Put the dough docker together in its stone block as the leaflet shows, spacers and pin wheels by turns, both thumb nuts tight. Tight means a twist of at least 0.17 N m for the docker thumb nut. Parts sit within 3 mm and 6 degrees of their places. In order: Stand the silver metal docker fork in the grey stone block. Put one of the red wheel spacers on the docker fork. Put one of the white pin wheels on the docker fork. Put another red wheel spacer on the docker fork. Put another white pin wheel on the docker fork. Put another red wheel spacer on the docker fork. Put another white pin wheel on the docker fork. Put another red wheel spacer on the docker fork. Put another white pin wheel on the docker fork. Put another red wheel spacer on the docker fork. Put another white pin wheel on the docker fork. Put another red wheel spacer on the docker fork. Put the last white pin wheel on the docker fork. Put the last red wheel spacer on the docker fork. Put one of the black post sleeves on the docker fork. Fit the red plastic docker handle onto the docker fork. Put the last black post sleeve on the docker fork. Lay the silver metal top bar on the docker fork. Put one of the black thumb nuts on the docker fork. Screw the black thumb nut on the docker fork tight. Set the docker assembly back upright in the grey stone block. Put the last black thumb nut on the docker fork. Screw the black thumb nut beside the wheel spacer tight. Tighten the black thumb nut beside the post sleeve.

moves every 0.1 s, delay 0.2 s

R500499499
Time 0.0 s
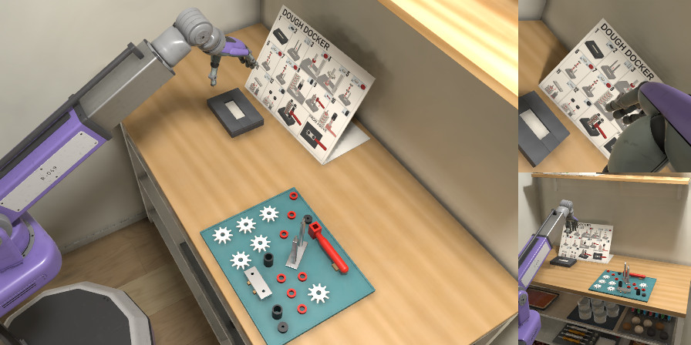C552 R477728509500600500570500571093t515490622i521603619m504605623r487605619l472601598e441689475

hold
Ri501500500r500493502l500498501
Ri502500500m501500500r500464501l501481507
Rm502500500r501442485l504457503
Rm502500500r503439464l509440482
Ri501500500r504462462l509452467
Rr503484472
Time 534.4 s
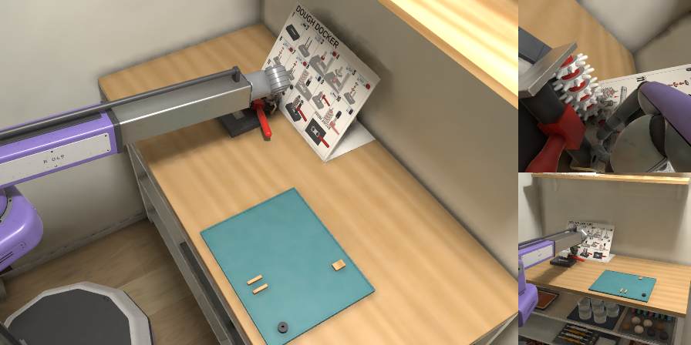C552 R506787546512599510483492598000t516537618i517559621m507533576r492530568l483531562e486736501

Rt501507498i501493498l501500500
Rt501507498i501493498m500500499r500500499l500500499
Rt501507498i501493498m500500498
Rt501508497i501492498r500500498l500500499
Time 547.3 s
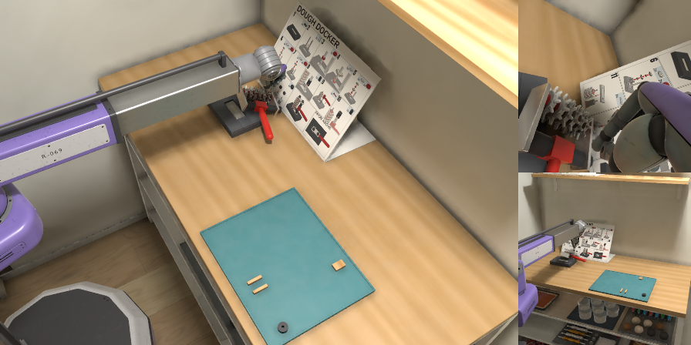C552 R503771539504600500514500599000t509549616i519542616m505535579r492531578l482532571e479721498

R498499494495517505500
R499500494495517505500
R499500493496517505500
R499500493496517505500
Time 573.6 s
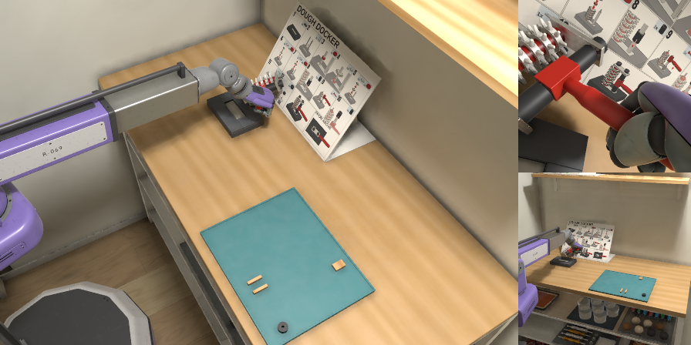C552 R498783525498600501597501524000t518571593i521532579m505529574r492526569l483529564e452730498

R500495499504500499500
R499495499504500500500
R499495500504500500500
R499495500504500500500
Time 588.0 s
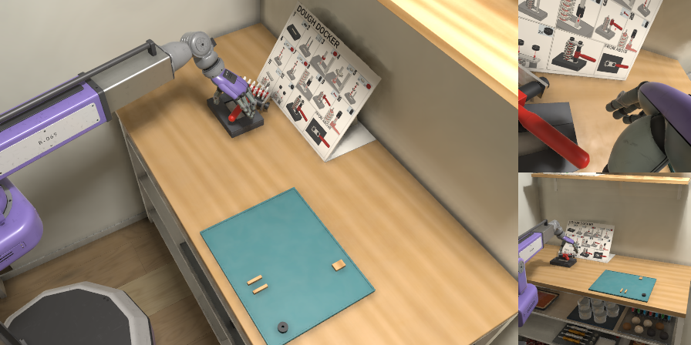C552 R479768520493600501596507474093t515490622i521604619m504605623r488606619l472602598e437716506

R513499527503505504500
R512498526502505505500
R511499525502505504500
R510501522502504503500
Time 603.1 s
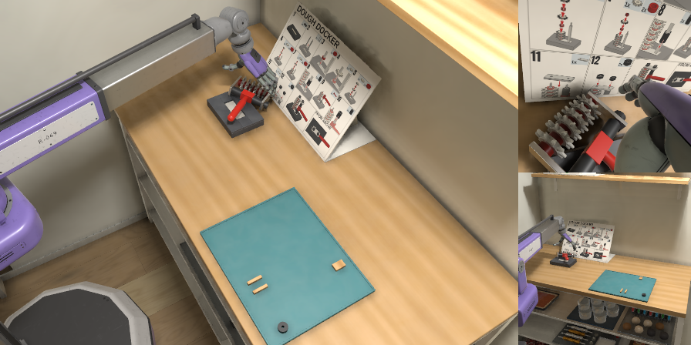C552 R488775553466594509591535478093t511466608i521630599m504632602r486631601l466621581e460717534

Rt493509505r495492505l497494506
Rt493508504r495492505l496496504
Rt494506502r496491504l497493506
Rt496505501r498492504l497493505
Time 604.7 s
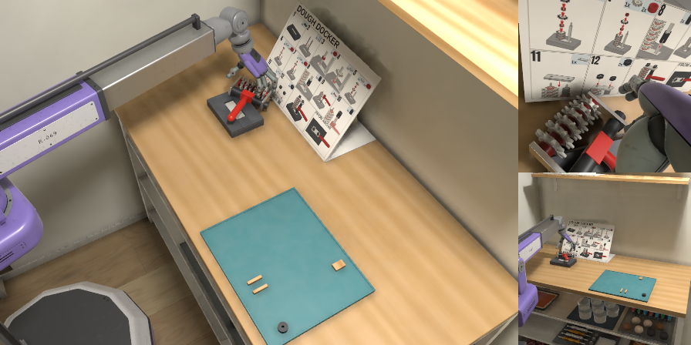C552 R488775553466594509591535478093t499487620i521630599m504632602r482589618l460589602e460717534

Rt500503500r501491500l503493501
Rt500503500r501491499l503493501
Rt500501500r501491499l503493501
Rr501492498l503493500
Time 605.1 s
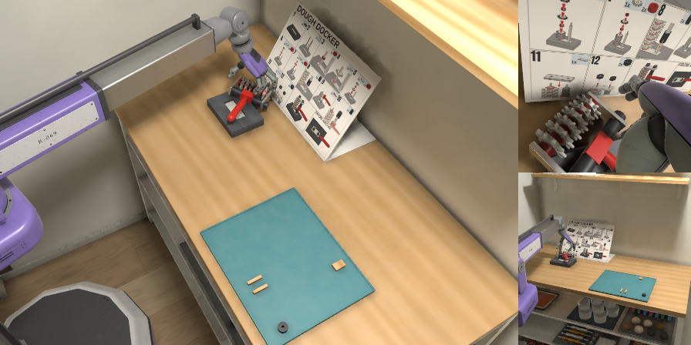C552 R488775553466594509591535478093t499490620i521630599m504632602r484578618l463580603e460717534

Rr501492498l503493500
Rt501501500r501492498l503493500
Rr501492498l503493499
Rr501492497l503493499
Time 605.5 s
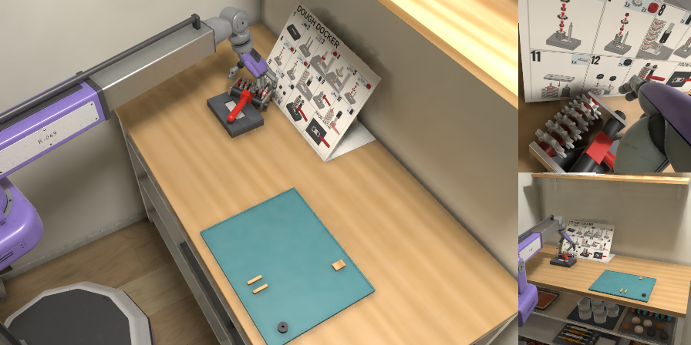C552 R488774553466594509591535478093t499491620i521630599m504632602r486567616l467571604e460717534

Rr501492497l503493499
Rr501492497l503494498
Rr501493496l503494498
Rr501493496l503494498
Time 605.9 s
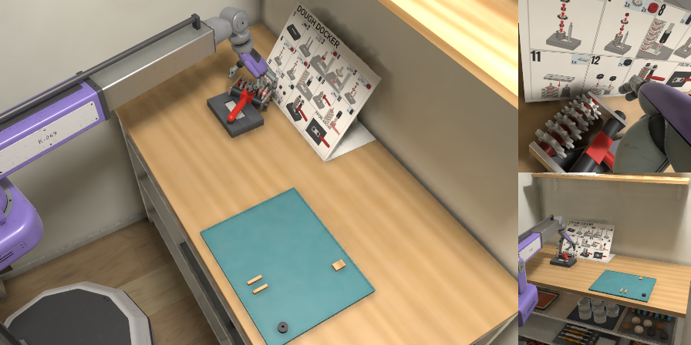C552 R488775553466594509591535478093t500492620i521630599m504632602r487557613l471562603e460717534

Rr501493496l502494498
Rr501493496l502494497
Rr501493495l502494497
Rr501494495l502494497
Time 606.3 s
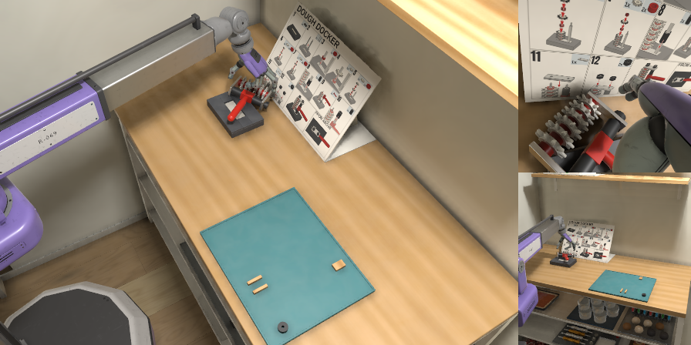C552 R488775553466594509591535478093t500492620i521630599m504632602r488548608l474555600e460717534

Rr502494495l503494497
Rr502494495l503495497
Rr501494494l503495496
Rr501494494l502495496
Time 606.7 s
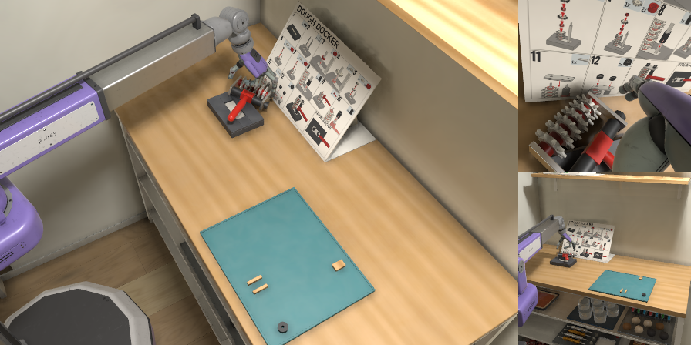C552 R488774553466594509591535478093t500492620i521630599m504632602r490540602l477547596e460717534

Rr500495494l502495496
Rr500495494l502495496
Rr500495494l502495496
Rr501496494l502496495
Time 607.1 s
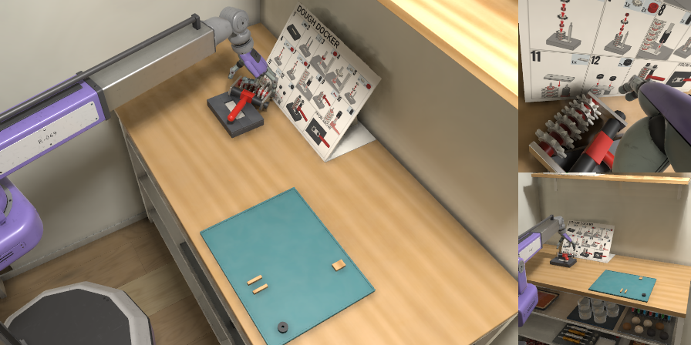C552 R488774553466594509591535478093t500492620i521630599m504632602r491533595l478540592e460717534

Rr501496493l503496495
Rr501496493l503496495
Rr500496493l503497495
Rr500497493l503497495
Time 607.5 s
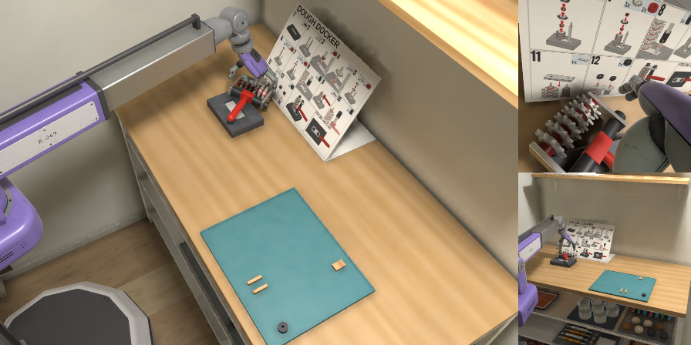C552 R488774553466594509591535478093t500492620i521630599m504632602r492528587l480535586e460717534

Rl503497495
Rr500499496l503497495
Rr500500496l503497494
hold
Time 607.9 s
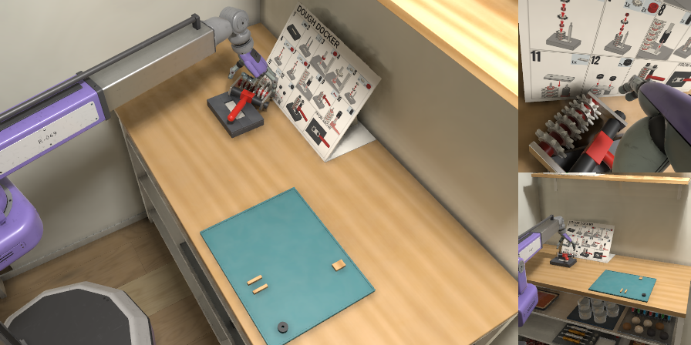C552 R488775553466594509591535478093t500492620i521630599m504632602r492524579l481530579e460717534

Rr500501497l502499496
Rr500501498l502500497
Rr499501498l502500497
R499499498r499501497l502500497
R498499497l502500497 B501500500
R496499496r500501497l502500497 B504500500
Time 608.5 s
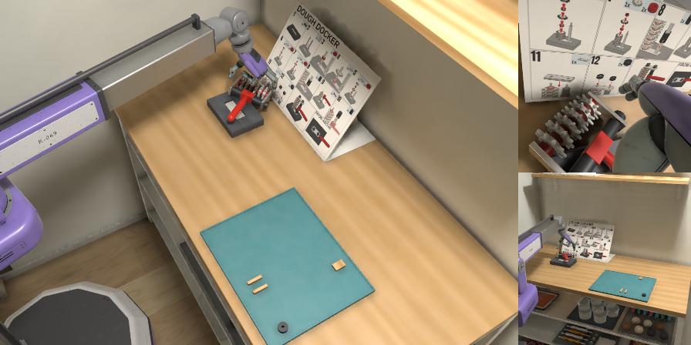C552 R488775553466594509591535478093t500492620i521630599m504632602r492525573l482528574e460717534

R494499494r500501497l502500497 B508500500
R493500492 B510500500
R491499490l502501497 B512500500
R490499489 B513500500
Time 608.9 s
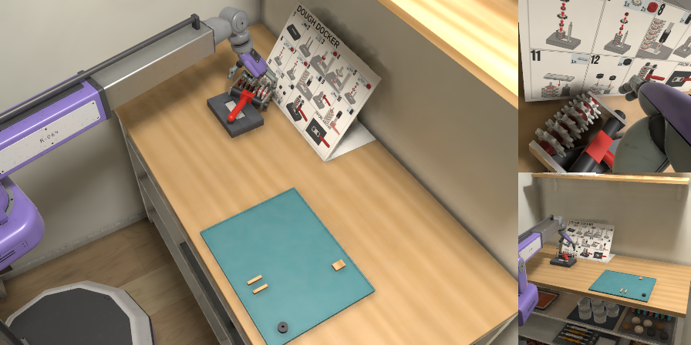C552 R488774553466594509591535478093t500492620i521630599m504632602r492526570l482528570e460718534

R489499489r499500500l501501498 B514500500
R489499489l501501497 B514500500
R490498490 B512500500
R492498491l502500497 B510500500
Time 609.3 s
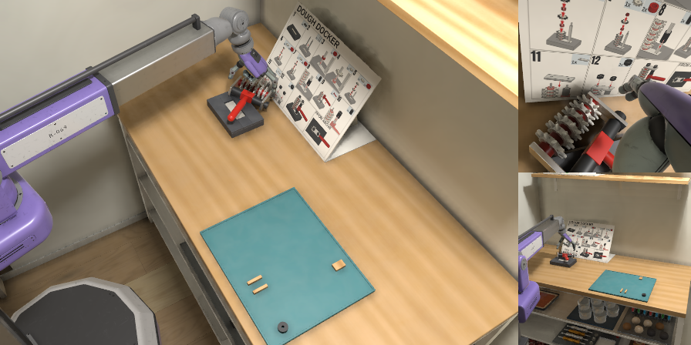C552 R488775554466594509591535478093t500492620i521630599m504632602r492526568l482528568e460718534

R493498492l502500497 B508500500
R496499495 B505500500
hold
hold
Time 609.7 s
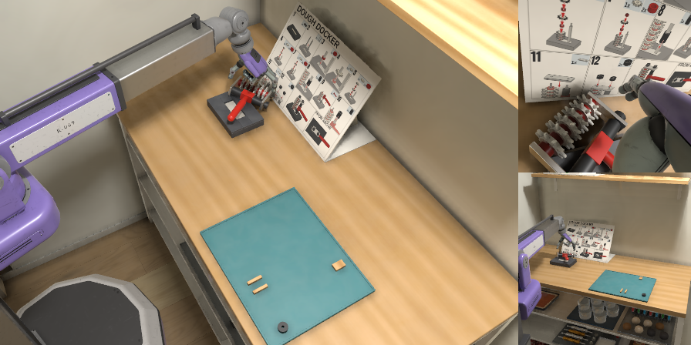C552 R488775554466594509591535478093t500492620i521630599m504632602r492526567l481528567e460717534

hold
Rt500498500
hold
hold
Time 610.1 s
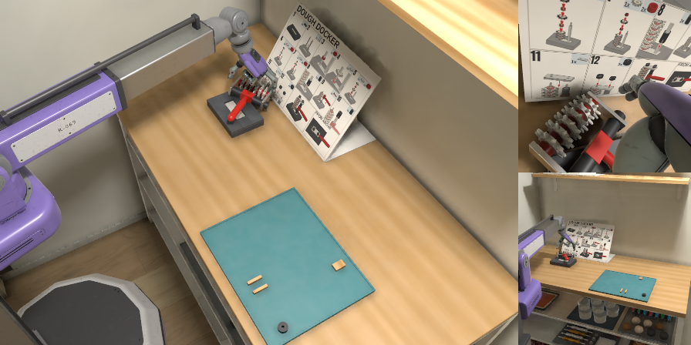C552 R488774553466594509591535478093t500492620i521630599m504632602r492526566l481529567e460717534

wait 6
R500502500498502501500
R500506502495503502500
R500509504494504503500
R501509503494504503500
R501508503494504502500
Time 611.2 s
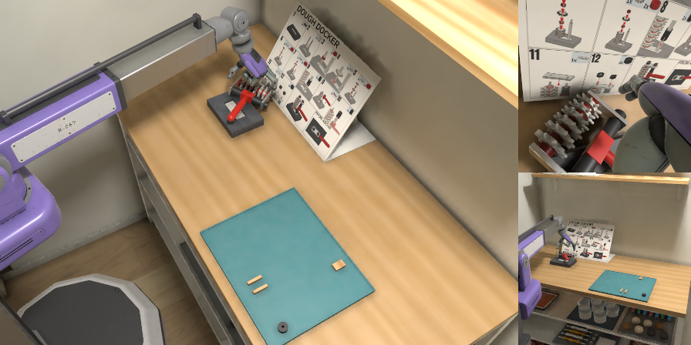C552 R488776554465594507590535475093t500490620i521630599m504632602r492526566l481529567e461719536

R501508503494503502500
R500508503495503502500
R499507501497502502500
R498505500
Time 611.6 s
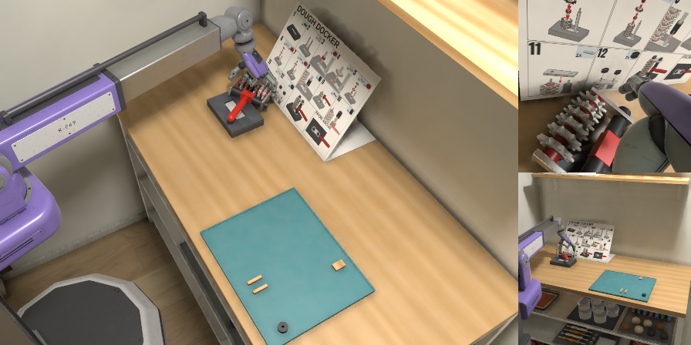C552 R488780555462593501587536467093t500490620i521630599m504632602r492526566l481529567e464722542

R498504499
R498504499
R498505499
R498505499
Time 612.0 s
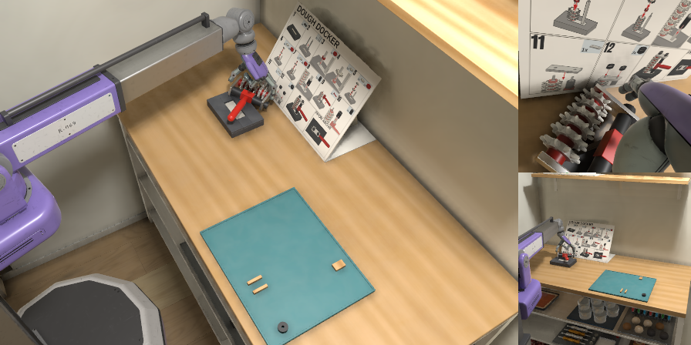C552 R488783556461592499586536465093t500490620i521630599m504632602r492526566l481529567e464724545

R498504499
R498504499
R498504499
R497503499
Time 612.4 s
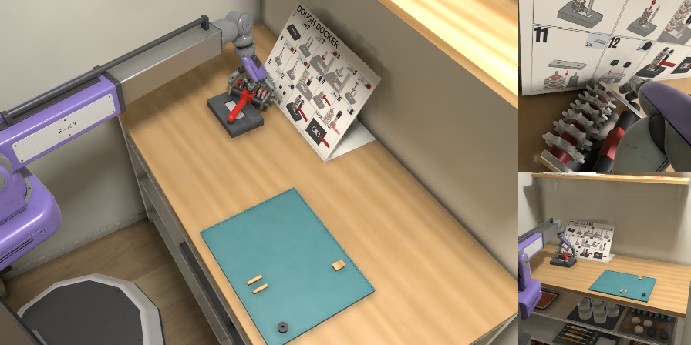C552 R487785556461592499586536465093t500490620i521630599m504632602r492526566l481529567e464726545

R497501499
R498500499
hold
hold
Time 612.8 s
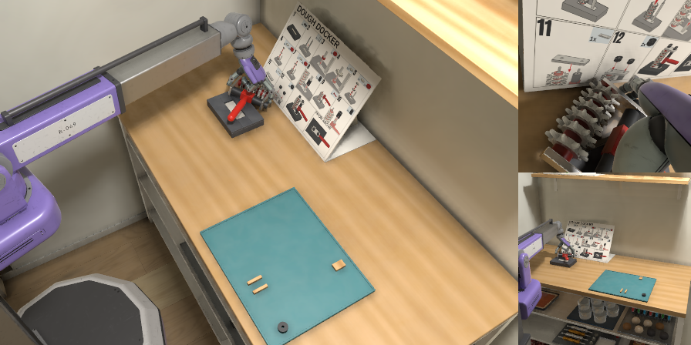C552 R486787556461592499586536465093t500490620i521631599m504632602r492526566l481529567e463728545

R498500500
R496500500
hold
R498500499
hold
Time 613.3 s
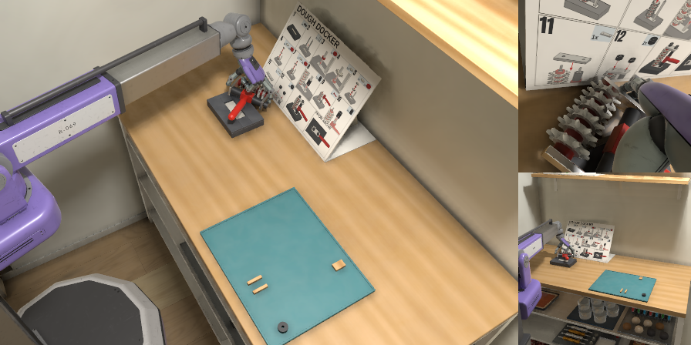C552 R486787556461592499586536465093t500490620i521631598m504632602r492526566l481529567e462728545

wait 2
Rt502511501
Rt501509502
Rt501508502
Rt502505502
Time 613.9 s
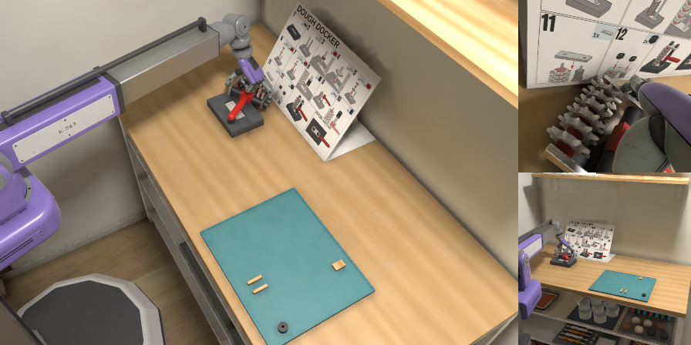C552 R485787556461592499586536465093t500493620i521631598m504632602r492526567l482528566e462728545

Rt505502502
Rt504501501
Rt503502500
Rt502502500
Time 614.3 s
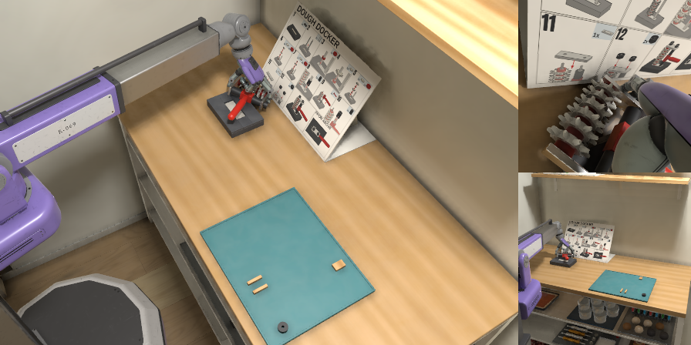C552 R485787556461592499586536465093t503498622i521632597m505632602r492526568l482528565e462728545

hold
hold
hold
hold
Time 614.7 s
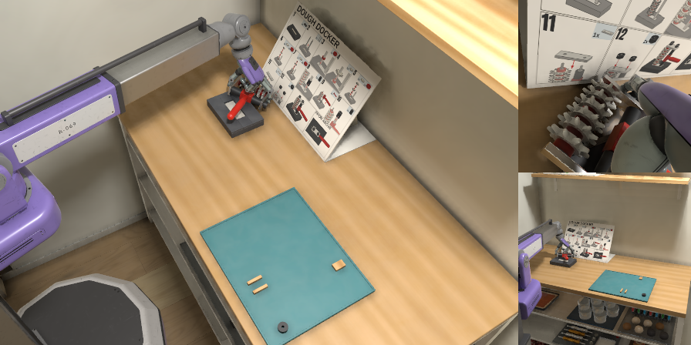C552 R485787556461592499586536465093t505497622i521632597m505632602r492526569l482528564e462728545

hold
hold
hold
hold
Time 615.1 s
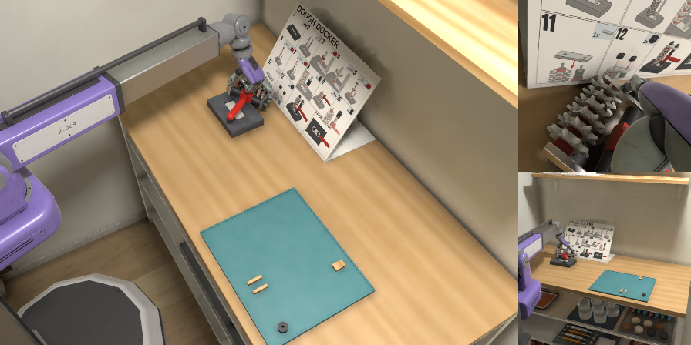C552 R485787556461592499586536465093t506497622i521632597m505632602r492526569l482528564e462728545

hold
hold
hold
hold
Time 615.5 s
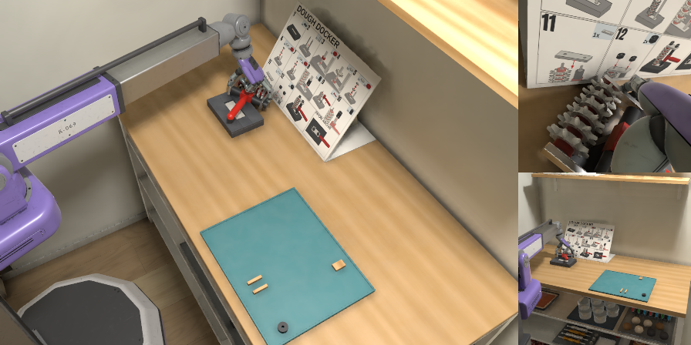C552 R485787556461592499586536465093t506497622i521632598m505632602r492526569l482528564e462728545

hold
hold
hold
hold
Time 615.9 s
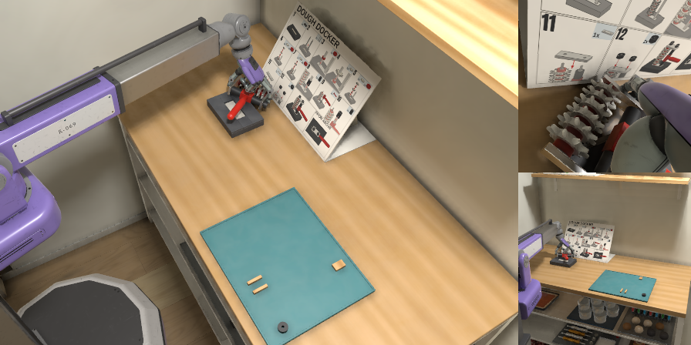C552 R485787556461592499586536465093t506497622i521632597m505632602r492526569l482528564e462728545

hold
hold
hold
hold
